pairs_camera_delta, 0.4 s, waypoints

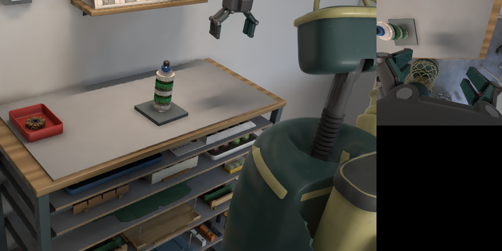R 138 -288 1418, -13 85 52, 90 -11 42, 112. Camera 756, 12 -85 -52

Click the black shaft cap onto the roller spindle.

position x=+18 y=-3 z=+5 rotation rx=+0.6 ry=-2.0 rz=-1.3
